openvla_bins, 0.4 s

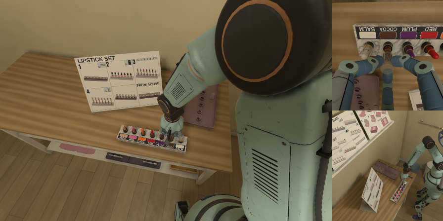R 25 99 698, 2 52 85, -75 -56 36, 15, tips 0 -15 146, 12 7 146, -15 9 147. Base. Head -3 56. Camera 746, 0 -56 -83

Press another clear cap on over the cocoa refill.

128 132 134 128 128 128 1 128 128 128 128 128 128 128 128 128 128 128 128 128 128
